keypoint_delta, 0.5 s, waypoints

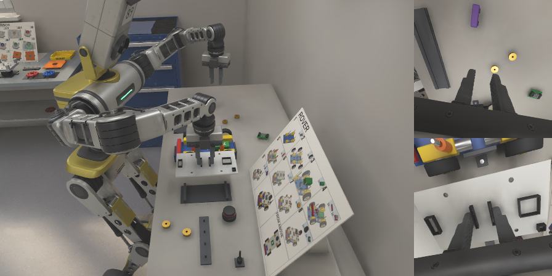R -24 645 756, 0 100 -1, 100 0 5, 33. L 24 572 1197, 0 100 0, 96 0 -29, 26. Base. Camera 753, -2 59 81, 100 3 0

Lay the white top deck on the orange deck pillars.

R507464607535500503469500499 L501499500498501499498501500 B500500500
